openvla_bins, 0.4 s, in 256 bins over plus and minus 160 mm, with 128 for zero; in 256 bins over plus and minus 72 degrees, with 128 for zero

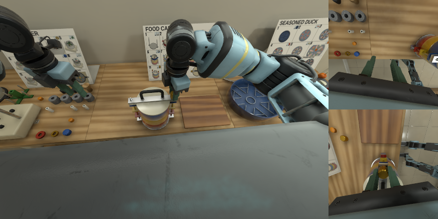R 38 -61 446, 0 49 87, 33 82 -47, 26. L -327 -62 408, 0 50 87, 99 12 -7, 43. Base. Head -6 60. Camera 555, 0 -50 -87

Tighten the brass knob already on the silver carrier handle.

128 128 128 128 129 130 1 128 128 128 128 128 128 99 128 128 128 128 128
